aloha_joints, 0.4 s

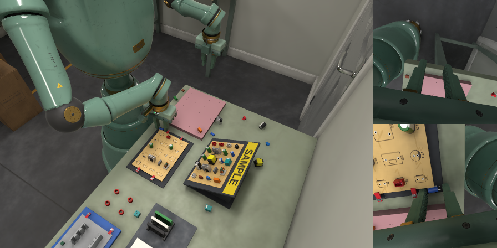R joints 35 26 -85 99 64 -94 9, 278 -89 818, 0 0 -100, -100 -10 0, 27. L joints 0 28 -21 119 73 -131 -11, 301 240 907, 0 0 -100, 100 0 0, 30. Torso joints 471. Base. Camera 650 -555 1585, -30 54 -79, 86 51 1
[-0.005, 0.480, -0.363, 2.073, 1.279, -2.291, -0.198, 0.27, 0.613, 0.459, -1.484, 1.727, 1.114, -1.634, 0.153, 0.25, 0.471, 0.000, 0.000, 0.000]

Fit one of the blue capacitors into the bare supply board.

[-0.005, 0.480, -0.363, 2.074, 1.279, -2.291, -0.197, 0.27, 0.612, 0.459, -1.484, 1.727, 1.114, -1.634, 0.153, 0.25, 0.471, 0.000, 0.000, 0.000]
